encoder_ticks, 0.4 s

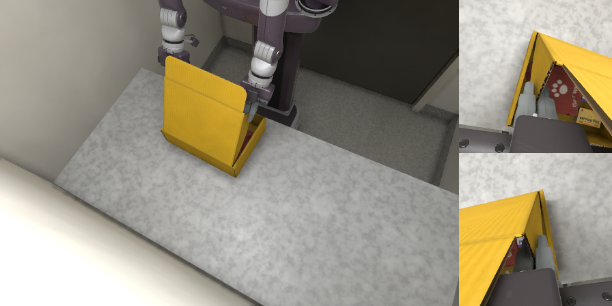R joints -6 22 31 121 2 -22 9, 440 -152 230, 48 4 -87, -8 -99 -8, 7. L joints -8 25 29 120 1 -22 11, 447 132 224, 48 -7 -88, 3 -99 9, 7. Torso joints 890. Base. Camera 884 362 1047, -33 -25 -91, -45 89 -8
1978,2294,2398,3424,2075,1792,2154,7,1952,2328,2374,3411,2056,1798,2175,7,890,0,0,2048

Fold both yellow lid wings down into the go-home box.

1953,2291,2489,3446,2110,1606,2154,4,1940,2358,2431,3453,2074,1587,2176,4,887,0,0,2048
